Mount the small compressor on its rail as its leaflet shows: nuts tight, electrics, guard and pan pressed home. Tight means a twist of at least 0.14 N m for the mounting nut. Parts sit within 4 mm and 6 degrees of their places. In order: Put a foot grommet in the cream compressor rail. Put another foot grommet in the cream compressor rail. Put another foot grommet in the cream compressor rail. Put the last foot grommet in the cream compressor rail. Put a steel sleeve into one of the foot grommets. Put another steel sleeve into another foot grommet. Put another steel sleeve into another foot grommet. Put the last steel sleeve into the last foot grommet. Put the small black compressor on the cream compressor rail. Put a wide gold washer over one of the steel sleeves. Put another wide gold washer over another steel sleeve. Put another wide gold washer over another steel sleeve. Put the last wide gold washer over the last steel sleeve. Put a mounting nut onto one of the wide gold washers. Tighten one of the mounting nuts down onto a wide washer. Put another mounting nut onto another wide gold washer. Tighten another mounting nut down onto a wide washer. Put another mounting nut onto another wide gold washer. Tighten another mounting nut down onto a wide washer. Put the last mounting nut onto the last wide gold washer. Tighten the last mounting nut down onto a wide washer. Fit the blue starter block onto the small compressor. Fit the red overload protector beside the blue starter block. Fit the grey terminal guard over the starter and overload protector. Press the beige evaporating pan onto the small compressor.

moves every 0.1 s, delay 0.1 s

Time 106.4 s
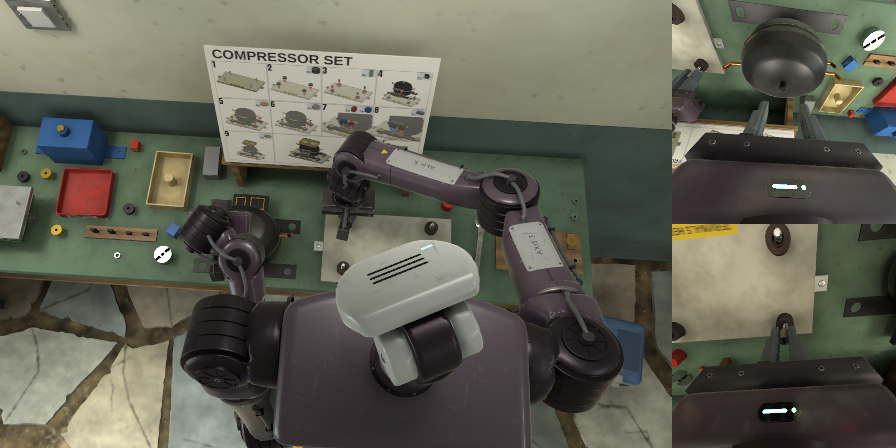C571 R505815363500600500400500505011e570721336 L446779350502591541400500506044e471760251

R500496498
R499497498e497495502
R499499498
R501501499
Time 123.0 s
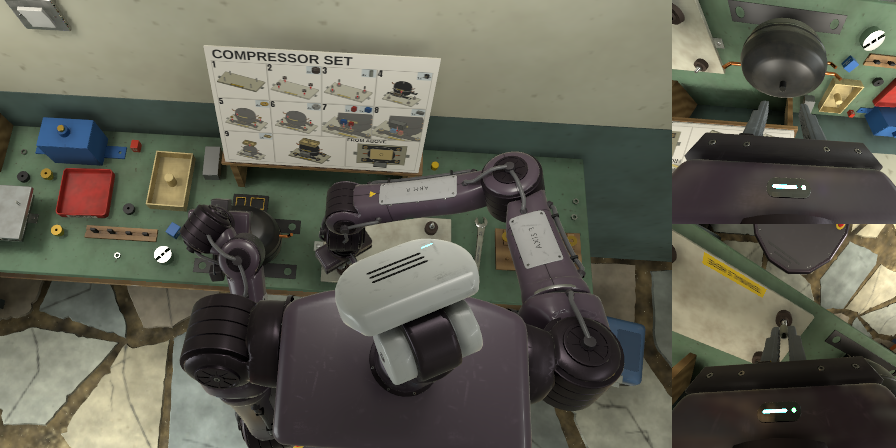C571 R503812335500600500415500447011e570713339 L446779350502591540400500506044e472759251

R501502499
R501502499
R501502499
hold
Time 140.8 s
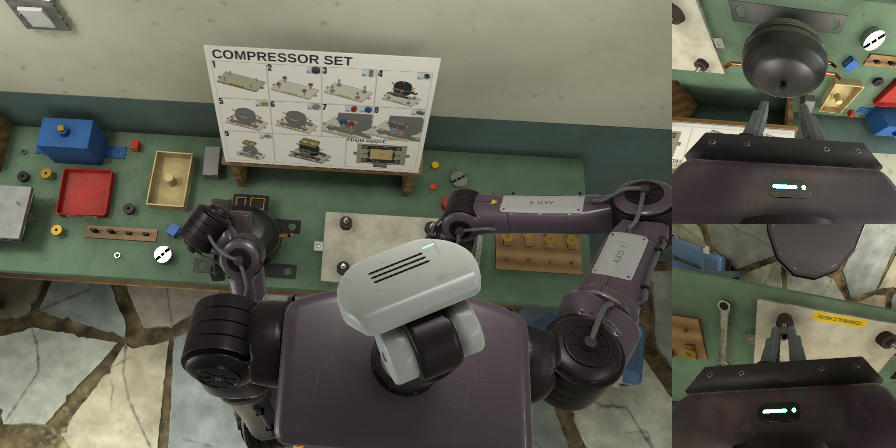C571 R553815332499600500402499480011e619710326 L446779350502591540400500506044e471759251

hold
hold
hold
R500501498
R500503498500500500527
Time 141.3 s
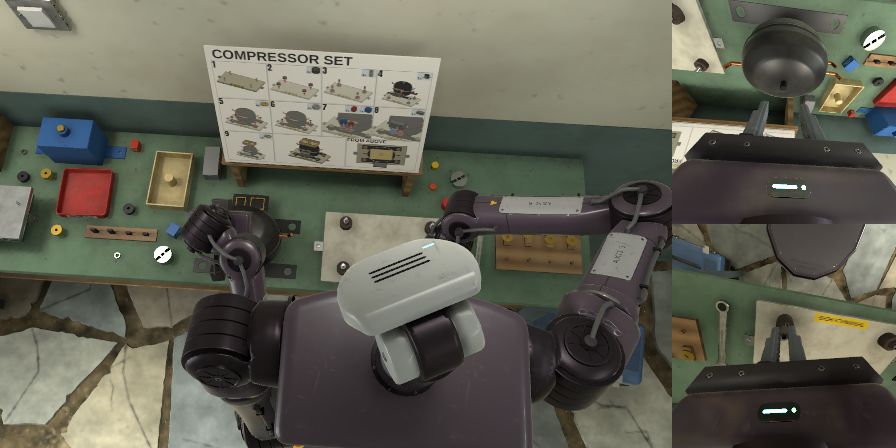C571 R553816332499600500402499480011e618711326 L446779350502591540400500506044e471759251

hold
hold
hold
hold
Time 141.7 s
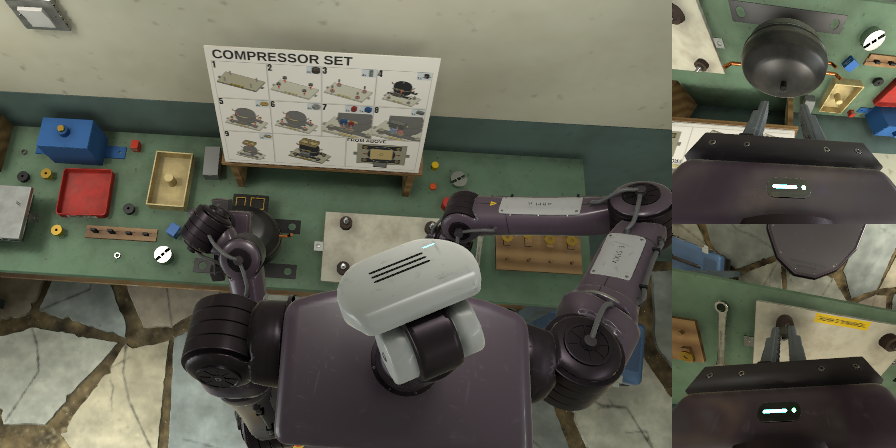C571 R553817331499600500402499480021e618711326 L446779350502591540400500506044e471759251

hold
hold
R500502500
R500505500
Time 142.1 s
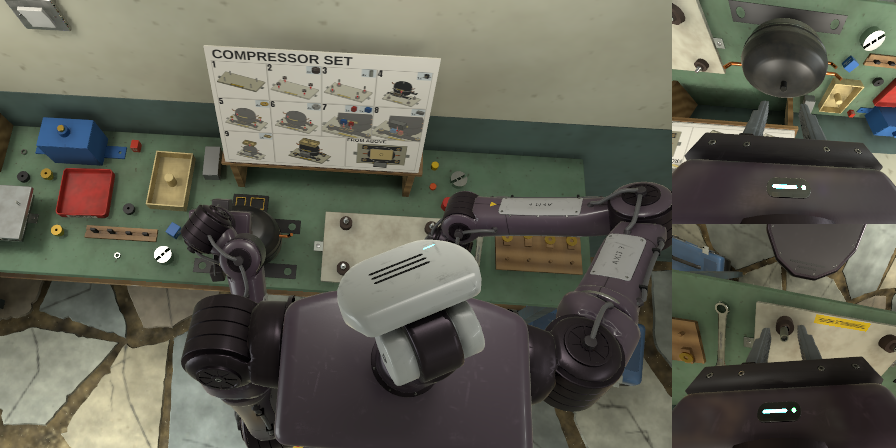C571 R553817331499600500402499480038e618711326 L446779350502591540400500506044e471759251

R500508499
R500510499
R500511499
R499511499
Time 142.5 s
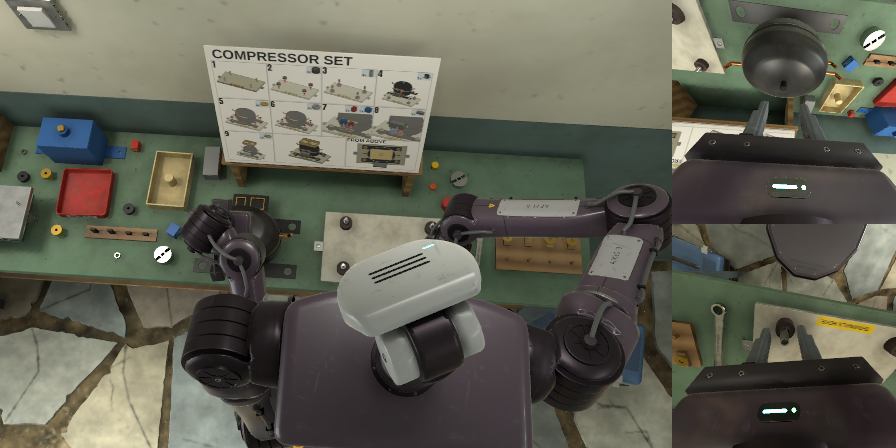C571 R553821331499600500402499480038e618713326 L446779350502591540400500506044e471759251

R499509499
R500506499
hold
hold
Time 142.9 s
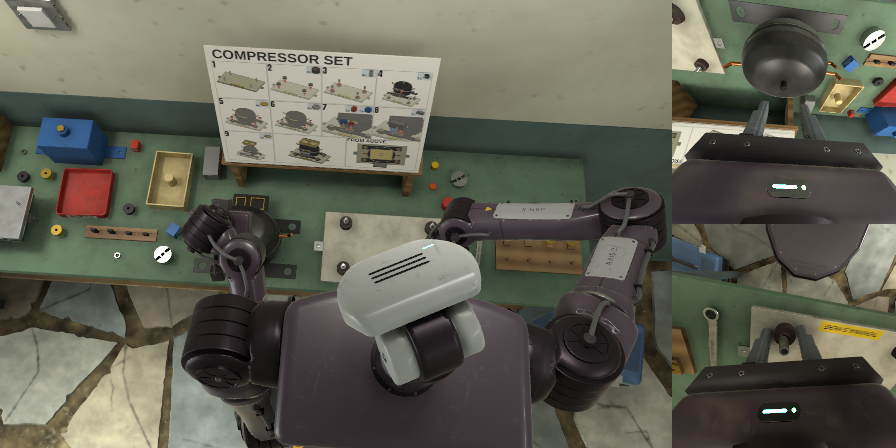C571 R553825332500600500402499480038e616715326 L446779350502591540400500506044e471759251

hold
R499499499500500500497
R499500499500500500496
R500500499500500500508
hold
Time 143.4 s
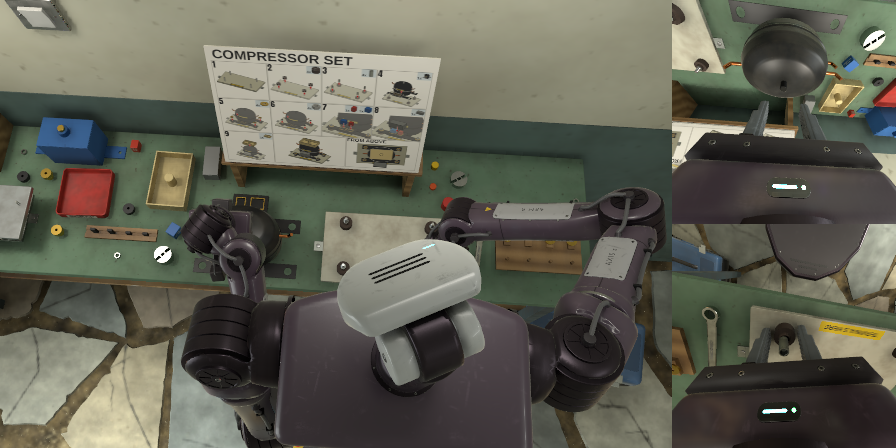C571 R553825331499600500402499480034e616716326 L446779350502591540400500506044e471759251

R500499499500500500497
hold
hold
R500500499500500500497
hold
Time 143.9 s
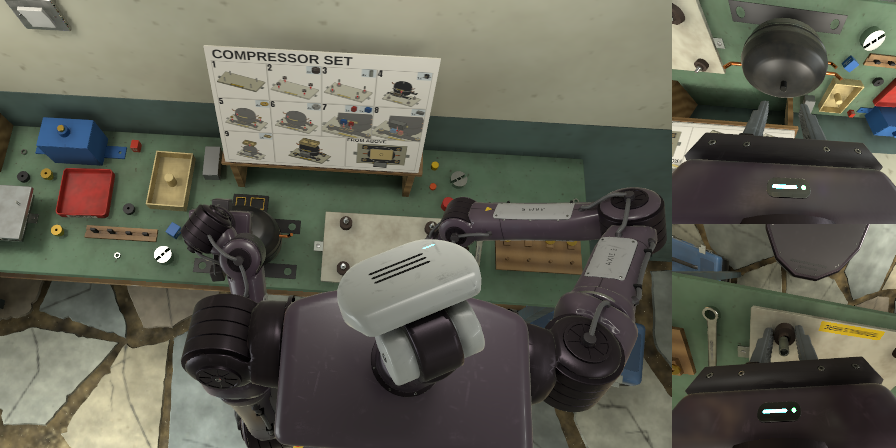C571 R553825331499600499402499480028e616716326 L446779350502591540400500506044e471759251

R500500499500500500497
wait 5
R500500500
hold
hold
R500500501
hold
hold
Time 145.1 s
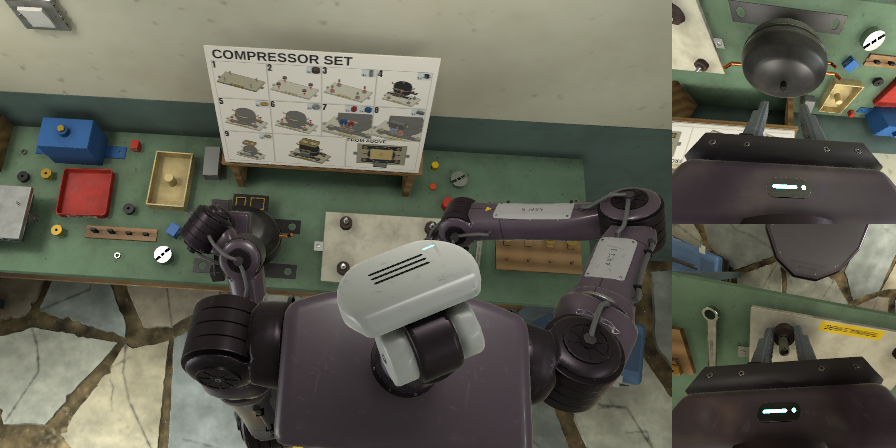C571 R553825332499600499402499480028e616716326 L446779350502591541400500506044e471759251

hold
hold
hold
R501500500
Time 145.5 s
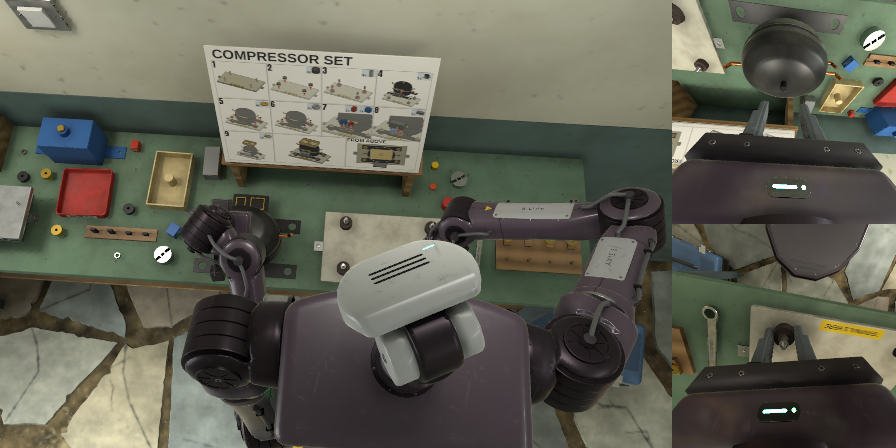C571 R553825332499600499402499480028e616716326 L446779350502591540400500506044e471759251

hold
hold
hold
R500500499501500499510
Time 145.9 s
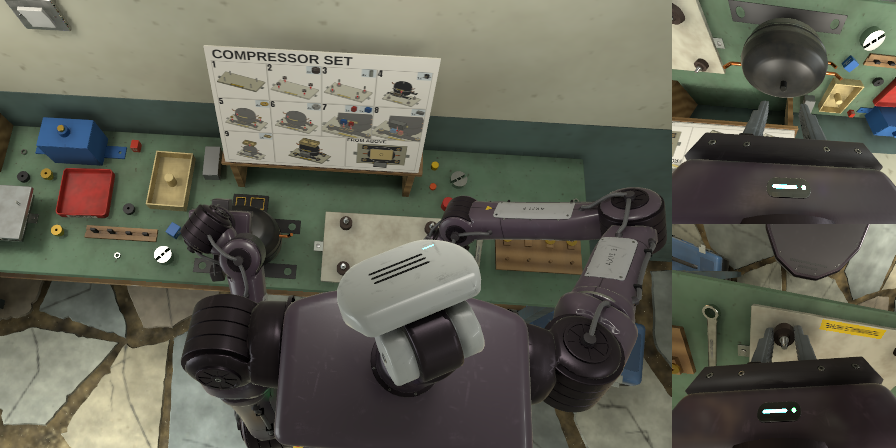C571 R553825332499600499402499480028e616715326 L446779350502591540400500506044e471759251

hold
hold
hold
hold
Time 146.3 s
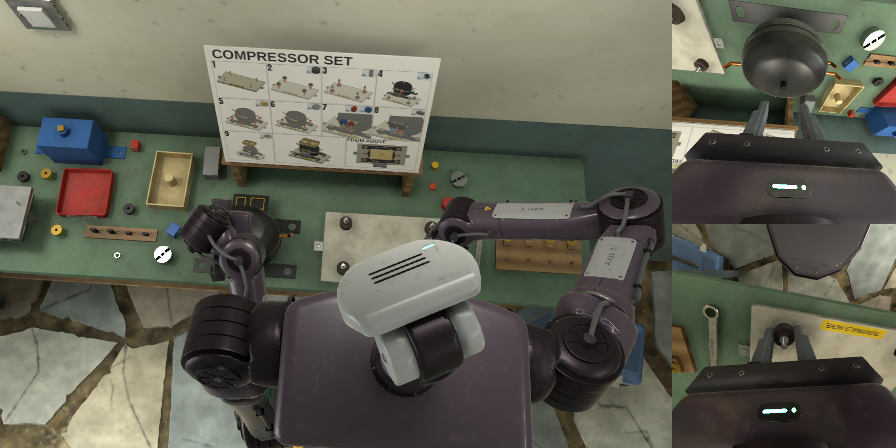C571 R553825332500600500402500480031e616716326 L446779350502591540400500506044e471759251

hold
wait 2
R500493499e501494503
R500485500
R501476500
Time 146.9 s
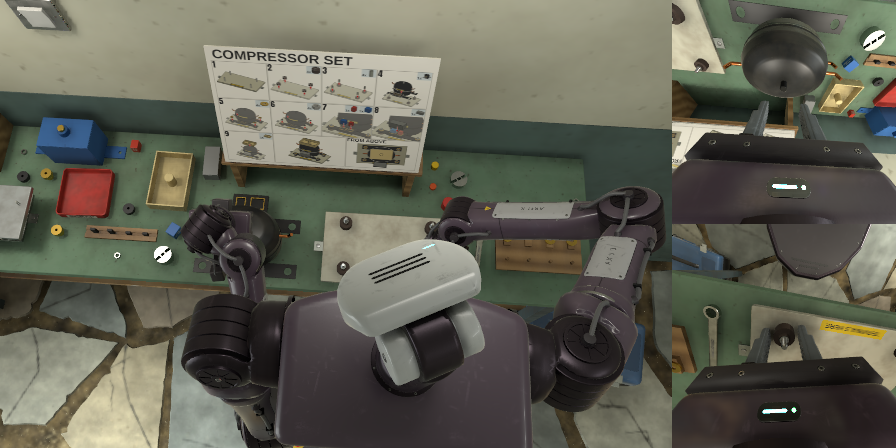C571 R553823332500600500402500480038e617714326 L446779350502591540400500506044e471760251

R503470500
R511474502500502500500
R520483504499504500500
R528491506499505500500e521486486
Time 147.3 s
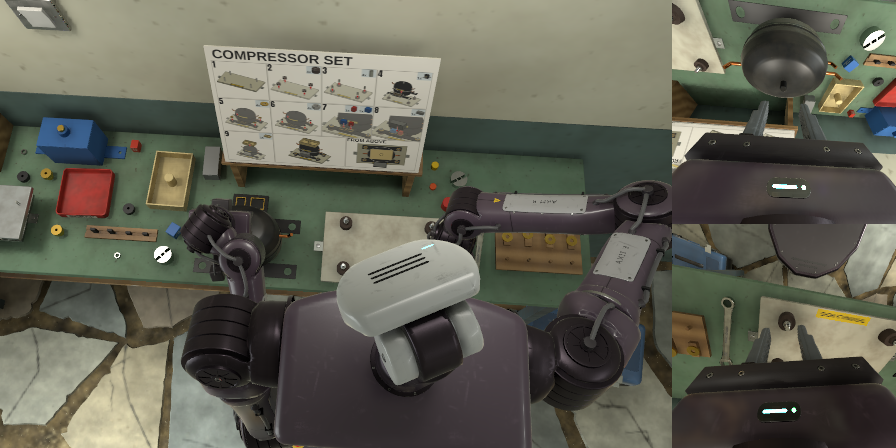C571 R555813333500600500402500481038e621709325 L446779350502591540400500506044e471760251

R532496507500506500500e522487483
R534497508500506500500e522490481
R534497508500507500500e521491480 Le497502500
R534496508500507500500
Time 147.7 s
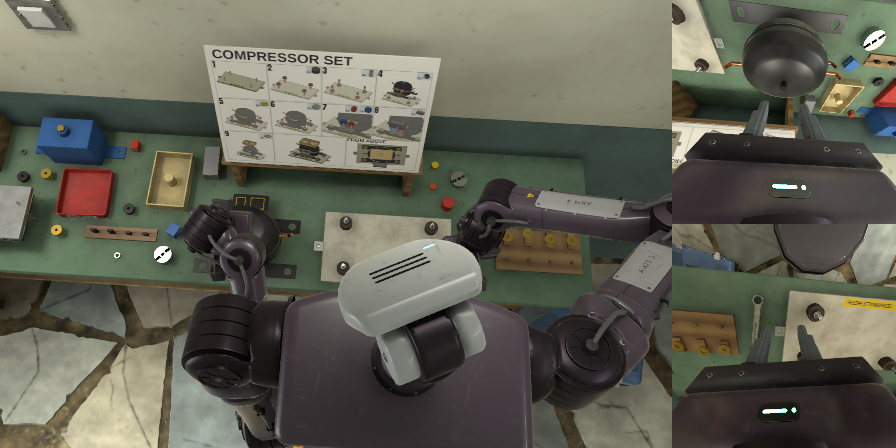C571 R569810336500600500401500490038e631703318 L447779350502591541400500506044e471760251

R534496507500506500500
R533497507500506500500
R532496508501506500500
R525497506500505500500
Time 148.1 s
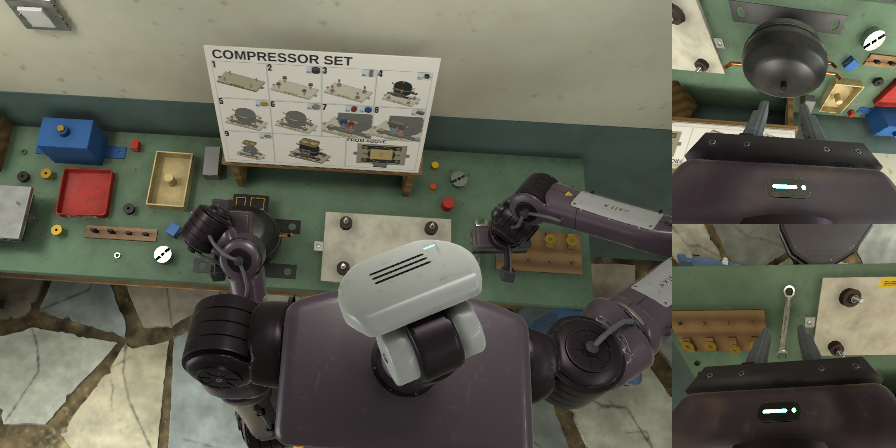C571 R586809341499600500400499501038e640699305 L447779350502591541400500506044e471759251

R516498503500504499500
R507499501
R501499500
hold
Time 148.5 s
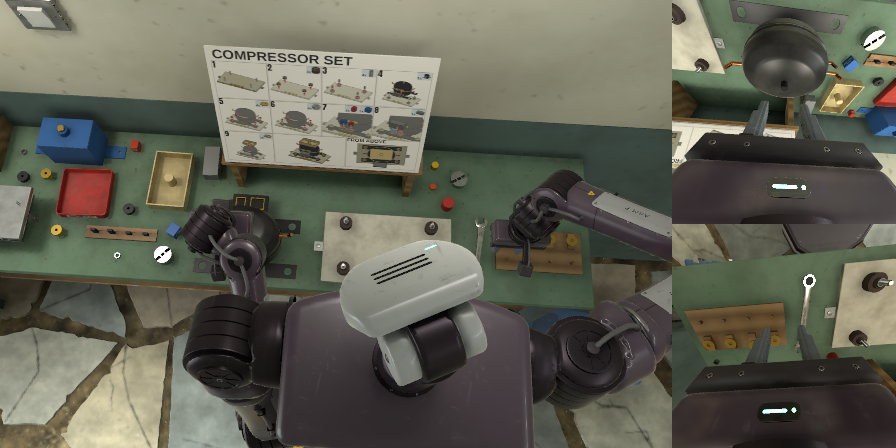C571 R593808342500600500400500506038e642699303 L447779350502591540400500506044e471760251

hold
R499498499 L499499499
R499494499e499492503 L499494499e498495500
R499486499e499484503 L499486499e499487500
